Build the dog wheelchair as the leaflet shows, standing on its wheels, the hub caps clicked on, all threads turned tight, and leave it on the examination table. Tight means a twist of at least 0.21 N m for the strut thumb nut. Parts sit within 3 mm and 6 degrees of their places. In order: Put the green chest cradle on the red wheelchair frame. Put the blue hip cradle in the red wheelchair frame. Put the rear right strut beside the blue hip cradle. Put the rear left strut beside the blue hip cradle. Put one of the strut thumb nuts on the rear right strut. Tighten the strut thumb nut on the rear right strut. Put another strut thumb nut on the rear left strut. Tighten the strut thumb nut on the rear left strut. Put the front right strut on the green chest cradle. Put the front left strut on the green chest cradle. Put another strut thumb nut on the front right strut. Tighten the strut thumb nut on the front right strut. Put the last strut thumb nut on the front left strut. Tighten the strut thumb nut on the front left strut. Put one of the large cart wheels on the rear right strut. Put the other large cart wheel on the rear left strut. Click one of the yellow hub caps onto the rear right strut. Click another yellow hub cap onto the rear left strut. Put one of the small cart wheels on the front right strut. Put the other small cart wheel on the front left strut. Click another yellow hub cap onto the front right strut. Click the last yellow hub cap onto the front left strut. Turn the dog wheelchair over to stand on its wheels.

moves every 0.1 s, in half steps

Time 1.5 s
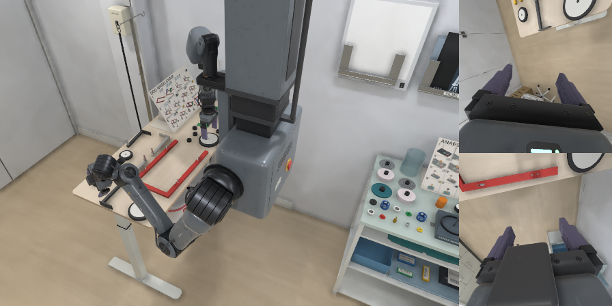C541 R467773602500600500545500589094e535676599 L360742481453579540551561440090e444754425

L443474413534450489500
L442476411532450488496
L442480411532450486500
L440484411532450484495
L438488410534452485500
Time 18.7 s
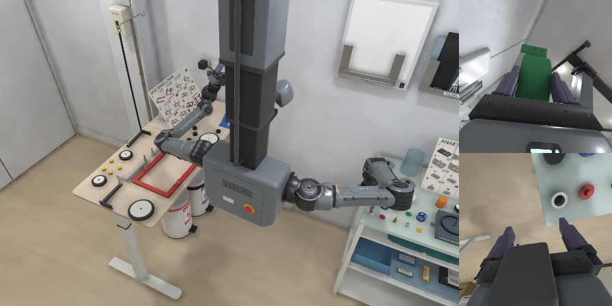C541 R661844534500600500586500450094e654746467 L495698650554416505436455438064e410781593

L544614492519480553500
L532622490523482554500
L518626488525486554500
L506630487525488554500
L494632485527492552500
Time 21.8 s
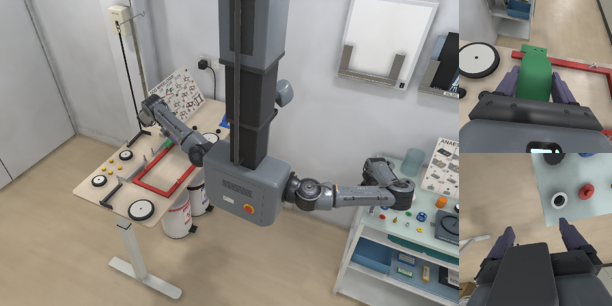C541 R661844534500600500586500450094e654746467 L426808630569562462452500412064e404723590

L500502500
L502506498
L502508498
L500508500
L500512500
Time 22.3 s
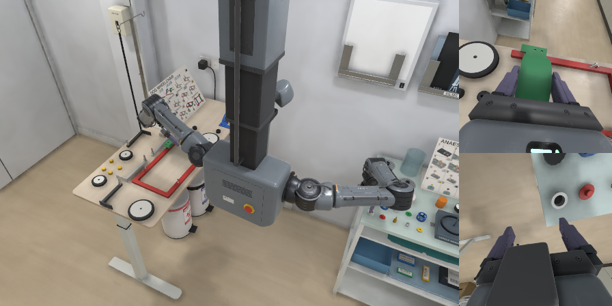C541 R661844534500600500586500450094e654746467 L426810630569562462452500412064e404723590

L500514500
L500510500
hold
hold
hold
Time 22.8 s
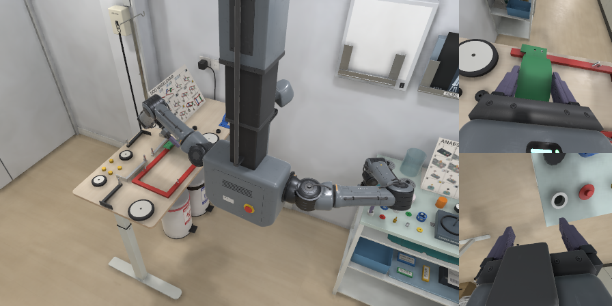C541 R661844534500600500586500450094e654746467 L426812630569562462452500412064e405724591

L498512500
L498524500500500500517
L500524500
L500518500
L500510500
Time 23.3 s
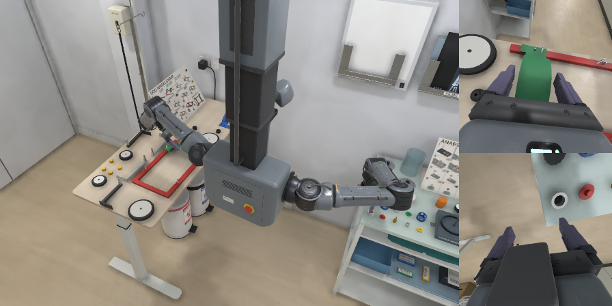C541 R661844534500600500586500450094e654746467 L426817630569562462452500412081e405727593

hold
hold
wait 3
L500466500
L501434504502498498500
L508442531514486488500
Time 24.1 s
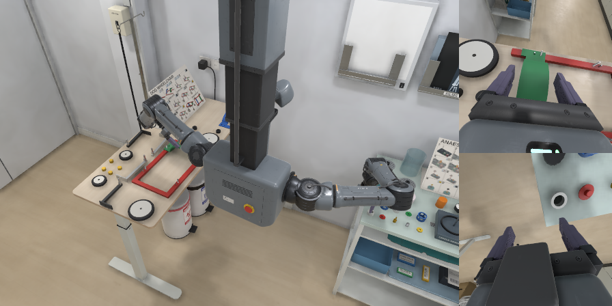C541 R661844534500600500586500450094e654746467 L426810630569562463453501412081e404723590

L514466557524472475500
L520476572529464466500
L525474582529462464500
L526466590527460463500
L527458597526458461497
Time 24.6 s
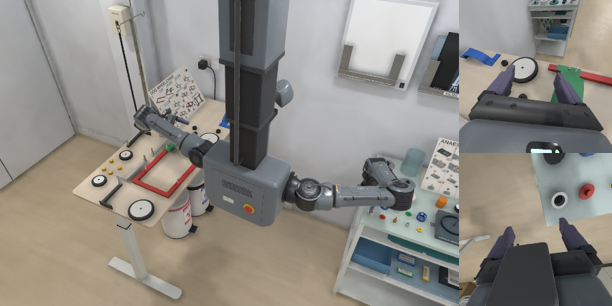C541 R661844534500600500586500450094e654746467 L432801650591542503488533406081e394734582

L528450603522454461500
L529442607517454462500
L531438611511454463500
L534436616503454464495
L538438616495454467500
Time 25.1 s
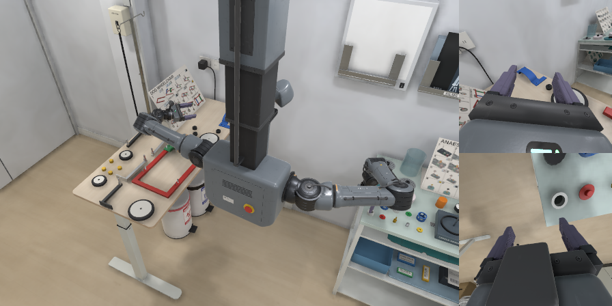C541 R661844534500600500586500450094e654746467 L441785680589506545539539417073e392743582

L543448613486456472497
L548468604477462479500
L550490592470468484500
L548510573467472491500
L545528555466478497496
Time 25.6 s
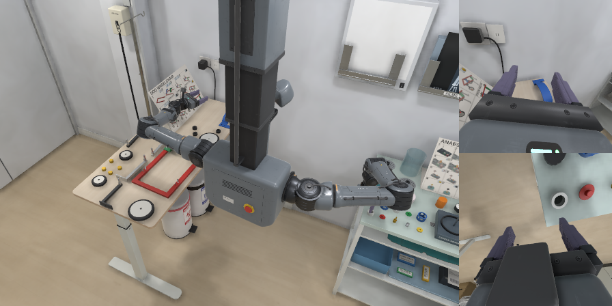C541 R661844534500600500586500450094e654746467 L455778706570505571570511430070e393751584

L545544543465482501500
L552558536463484503500
L564574533461486507500
L574588531460486511500
L583594528461486517500
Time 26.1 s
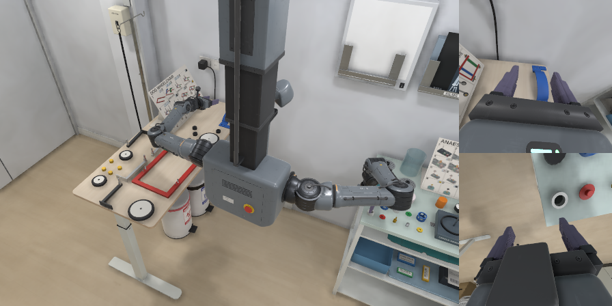C541 R661844534500600500586500450094e654746467 L471796716559533574580492440066e405771593

L585592528465486521500
L586578532472486524500
L582564536478486527500
L562550533487490522500
L537538525496494514500
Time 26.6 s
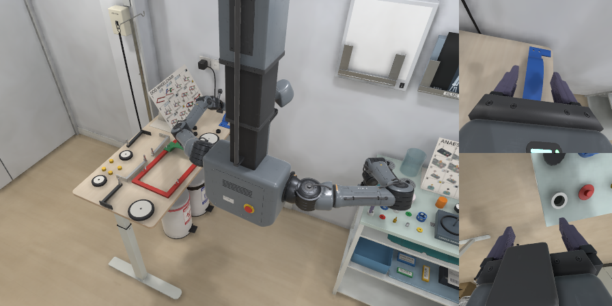C541 R662844534500600500586500450094e654746467 L493816725540561569588497452066e432777609

L512524512499496508500
hold
hold
hold
hold
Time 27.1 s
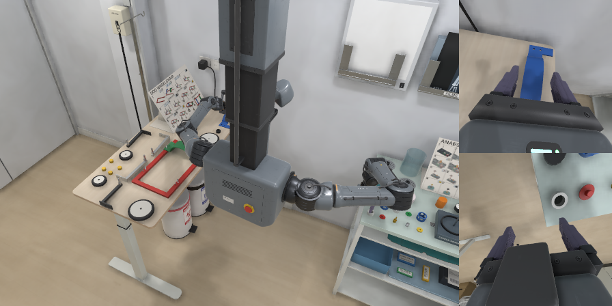C541 R661844534500600500586500450094e654746467 L495819726536562569588500453066e436777611

hold
L498502502
hold
hold
hold
L502508502
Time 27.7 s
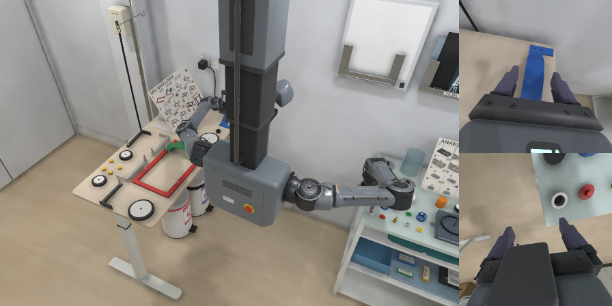C541 R661844534500600500586500450094e654746467 L494819727536562569588500453066e436778611

L503518505500498498500
L505526507
L505530509500500500460
L505522509500500500460
L501514506500500500460
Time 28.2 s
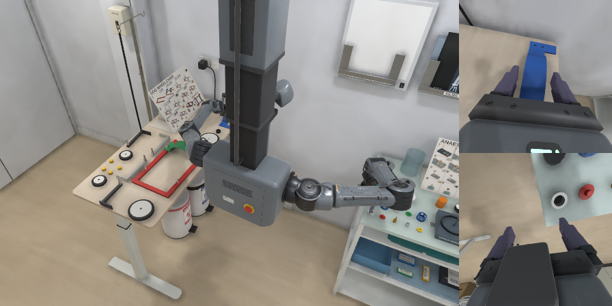C541 R661844534500600500586500450094e654746467 L496826729536562570589500454062e440779611

L500508502
L502502500500500500460
L502500500500500500490
L500500500500500500490
L500500500500500500490
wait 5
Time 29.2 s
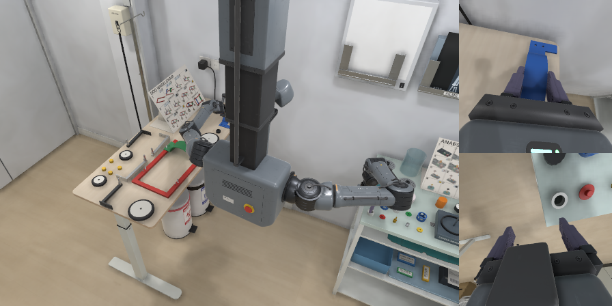C541 R661844534500600500586500450094e654746467 L496826729536562569589500454046e441779612

L497468495500502500500
L492438487500506500500
L472434456500520500500
L452448423500534500500
L439460403500538500500
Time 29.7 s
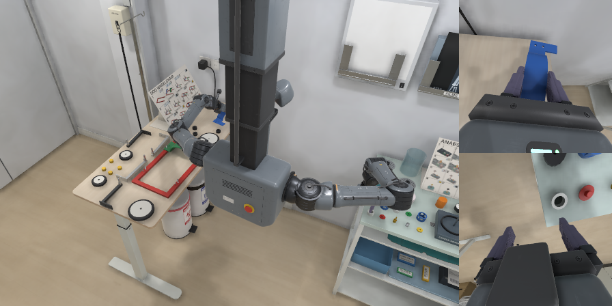C541 R661844534500600500586500450094e654746467 L488812717548562562579500439046e426775607

L438466396498536500500e395472441
L440468397498534498500
L438472398500532498500
L434474398500532500500
L434478396500532500500
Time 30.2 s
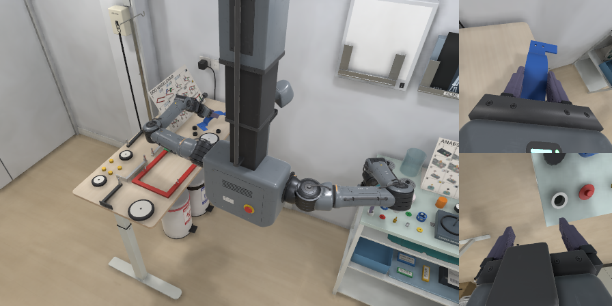C541 R661844534500600500586500450094e654746467 L470805689564562545557500418046e399760589

L438480396500530500500
L438484392498530500500e468358429
L434486392498530500500
L432488394500528498500
L432490394500528498500
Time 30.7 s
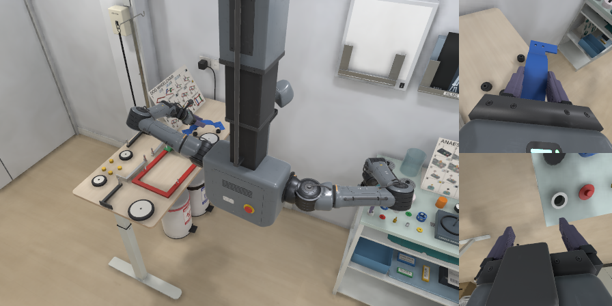C541 R661844534500600500586500450094e654746467 L452801660574562527534500406046e389727570

L432492394498528500500
L430494393498528500500
L430496393500530498500
L430498393500530498500
L430500393500530500500
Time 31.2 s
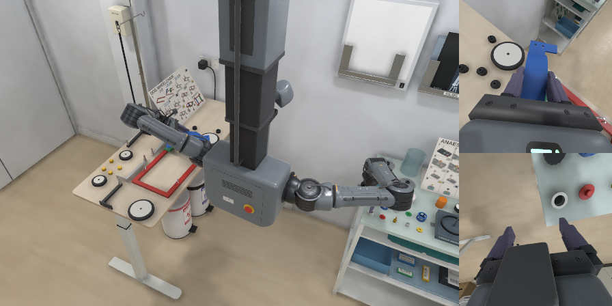C541 R661844534500600500586500450094e654746467 L433800631578562506508500400046e390712556

L430504393500530500500
L430506393500530500500
L430508393500532500500
L430512391500534500500
L430518393498536500500
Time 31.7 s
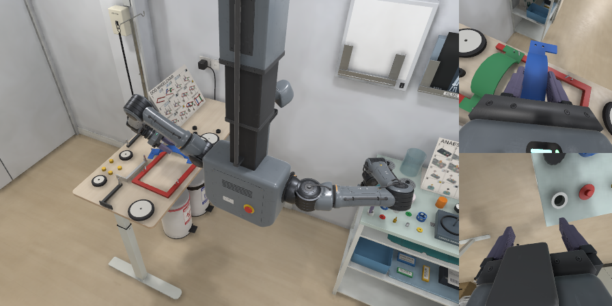C541 R661844534500600500586500450094e654746467 L413802601576562483478500402046e396702555

L428522395498536500500
L433526402500538500500
L443530415500536500500
L463538446500524500500e516526571
L483542477500510500500e501534549
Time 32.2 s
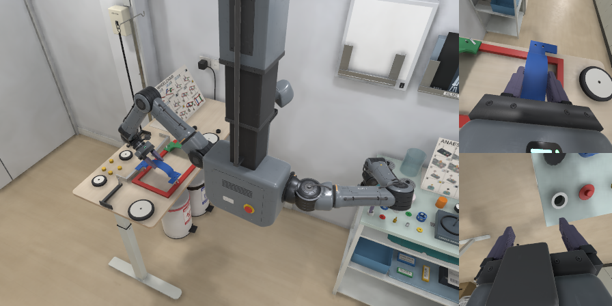C541 R661844534500600500586500450094e654746467 L399811581569562463452500412046e403702572

L495528493
hold
L498500500
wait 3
L500498500
hold
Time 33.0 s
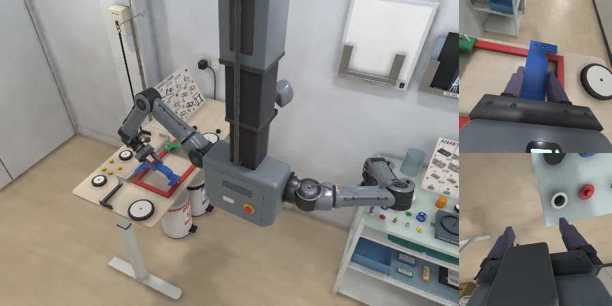C541 R661844534500600500586500450094e654746467 L399813581569562463452500412046e403705575

hold
hold
L502504502
L504508503
L504508501
L502508500
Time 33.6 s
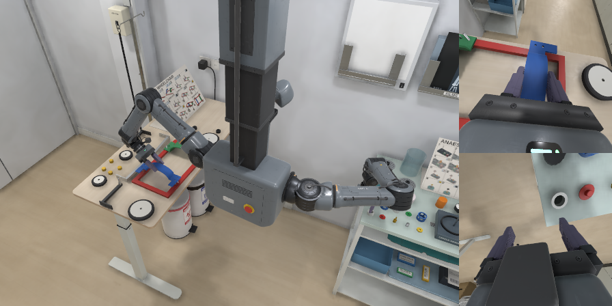C541 R661844534500600500586500450094e654746467 L400815581569562463452500412046e403706575

L500512500
L500516500
hold
hold
L500500500
hold
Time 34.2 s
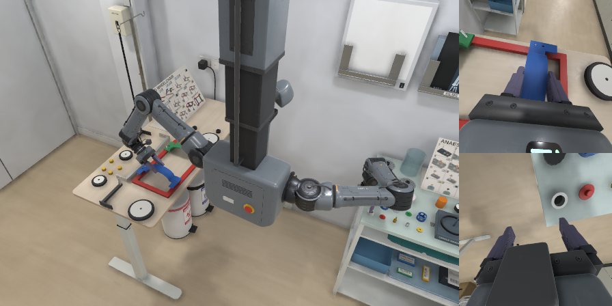C541 R661844534500600500586500450094e654746467 L400817581569562463452500412046e402708576

L500502500
L500512500
L500522500498500500517
L500522500
L500518500
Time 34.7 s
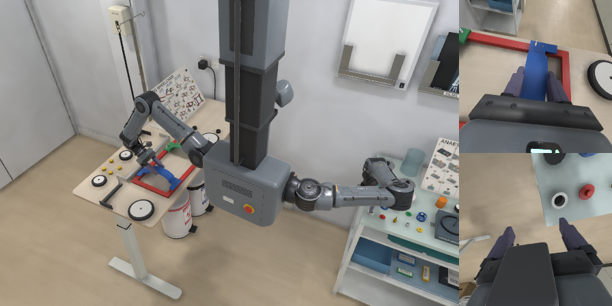C541 R661844534500600500586500450094e654746467 L400821581569562462452499412046e401711578

L500510500
hold
hold
hold
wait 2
L500468500
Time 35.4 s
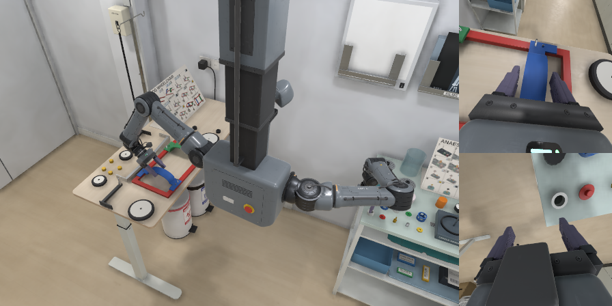C541 R661844534500600500586500450094e654746467 L400821581569562462452499412063e400712578

L495440505500498502500
L475448537498492514500
L454470570496486526496
L443478593496478532500
L437476602495472534491
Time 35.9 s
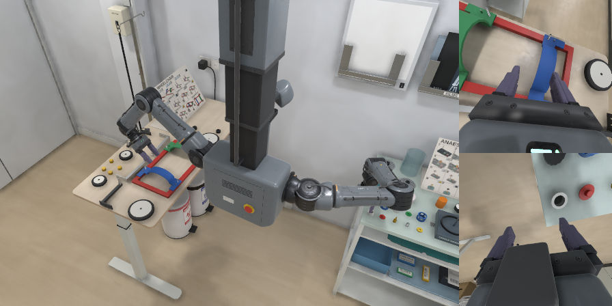C541 R661844534500600500586500450094e654746467 L389810597560574469466489407063e403704574

L439472603497470534500
L441470605501466533486
L441466607504462531500
L439466605504458529495
L437468602504452527500
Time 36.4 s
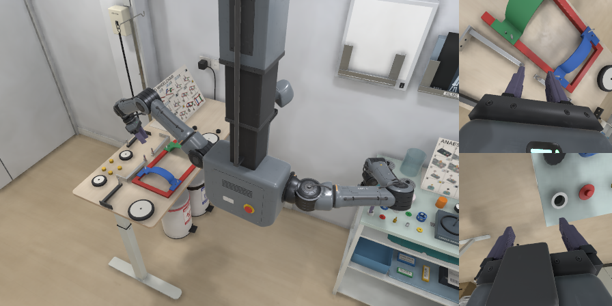C541 R661844534500600500586500450094e654746467 L373801626544589489505485401044e402706575

L437474600507448523495
L437484592507446519500
L436498582508444517500
L438516570508444515500
L437532558507444511500
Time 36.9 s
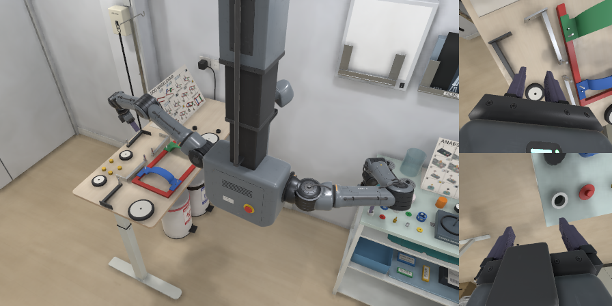C541 R661844534500600500586500450094e654746467 L356800649528595513555495417039e399716579

L437554546507442507500
L440572536507442505500
L446588525506446503500
L454596514504452501500
L469586508504466501500
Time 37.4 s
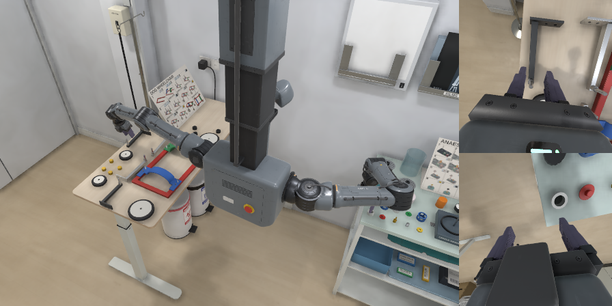C541 R661844534500600500586500450094e654746467 L342821657516595528588499453039e394735582

L483566506502482500500
L493538505
hold
hold
hold
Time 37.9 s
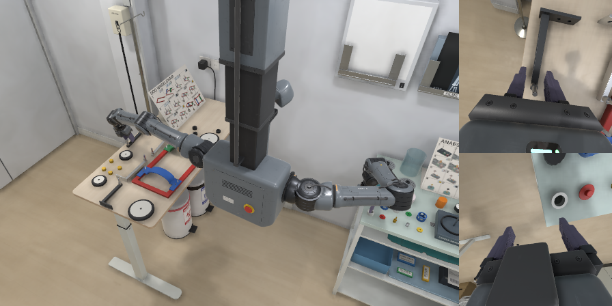C541 R661844534500600500586500450094e654746467 L340827658514594530590500457039e393743583

L500510498500498500500
L503518496500496502500
L502526498
L502526502502498500462
L502524502
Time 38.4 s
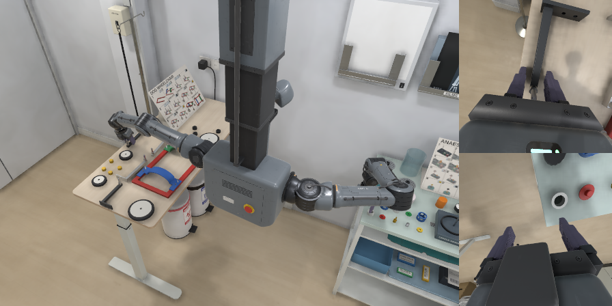C541 R661844534500600500586500450094e654746467 L341833658513594531591500459039e393744583

L502516502500500500500
hold
L500502500
hold
hold
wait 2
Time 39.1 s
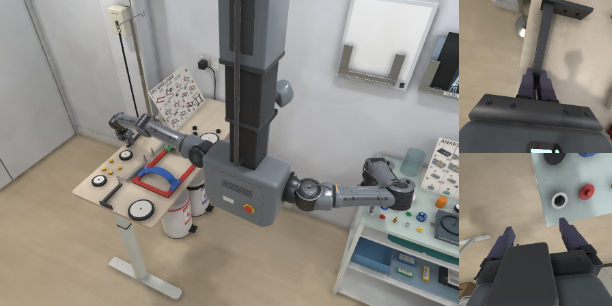C541 R661844534500600500586500450094e654746467 L341834658513594530591500459015e393746583

L508468499500502498500
L521436497499506494500
L554426489497514481500
R495500503502498500500 L594438475492522471500
R485494508508488503500 L618446468491524466500
